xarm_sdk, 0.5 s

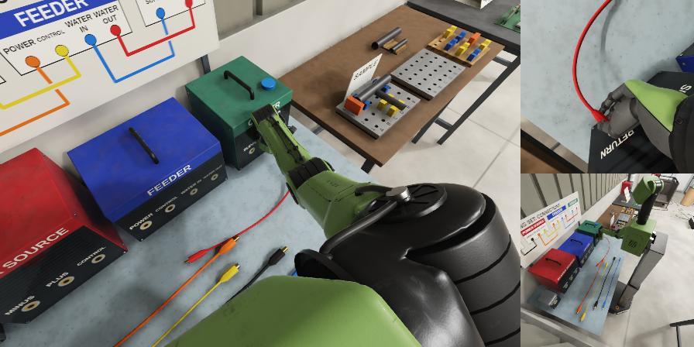R 572 -430 76, 36 -75 -55, -16 54 -83, 10, tips 19 33 124, 28 59 126, 6 58 124, -10 43 55. Base. Head -33 58. Camera 103 -38 800, 45 -29 -85, -55 -84 0
arm.set_servo_cartesian([572.1, -429.7, 75.8, -123.7, 4.3, -157.4])
arm.set_gripper_position(91)
arm.move_thumb(19.4, 33.2, 123.7)
arm.move_index(27.7, 59.5, 125.7)
arm.move_middle(5.9, 57.7, 124.0)
arm.move_ring(-10.1, 43.0, 55.5)
base.move(0.0, 0.0, 0.0)
head.move(-33.0, 58.0)

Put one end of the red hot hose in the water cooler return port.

arm.set_servo_cartesian([574.0, -429.6, 74.5, -123.3, 4.7, -157.1])
arm.set_gripper_position(0)
arm.move_thumb(13.4, 68.1, 106.7)
arm.move_index(19.7, 37.6, 115.1)
arm.move_middle(5.4, 44.9, 118.1)
arm.move_ring(-10.1, 42.6, 55.9)
base.move(0.3, 0.0, 0.1)
